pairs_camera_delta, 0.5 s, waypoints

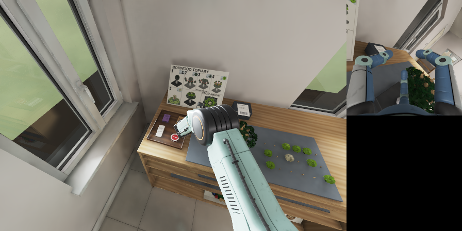R 275 -20 783, 90 -37 21, 40 56 -72, 58, tips 0 -37 147, 32 19 147, -33 19 147. Base. Head 15 48. Camera 1570, 0 -67 -74

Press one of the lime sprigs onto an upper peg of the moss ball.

position x=+3 y=-4 z=-7 rotation rx=+0.0 ry=-0.4 rz=+1.7 grip=-1 thumb thumb_x=+0 thumb_y=+0 thumb_z=+0 index index_x=+0 index_y=+0 index_z=+0 middle middle_x=+0 middle_y=+0 middle_z=+0 | base forward=+0 left=+0 turn_left=+0.0
